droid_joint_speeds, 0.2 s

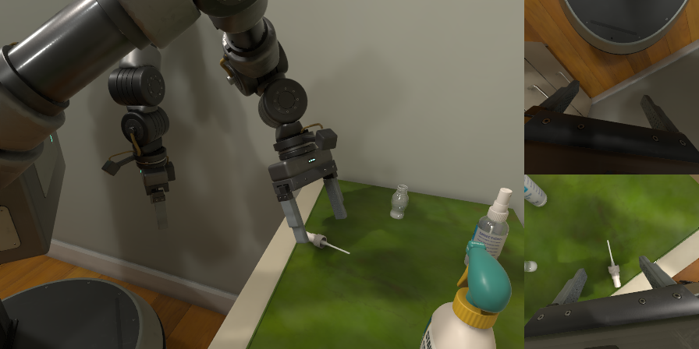R joints 129 12 -139 106 -72 14 59, 548 -298 647, 16 -46 -87, -95 -33 0, 94. L joints 127 -12 -124 131 -36 5 -137, 316 22 545, 0 0 -100, 0 100 0, 110. Torso joints 320. Camera 263 -685 964, 37 82 -44, 91 -41 1

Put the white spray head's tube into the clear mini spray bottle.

[-0.11, 0.00, 0.00, 0.05, 0.03, -0.11, 0.10, 0.16, 0.00, 0.00, 0.00, 0.00, 0.00, 0.00, 0.00, 0.00, 0.000]
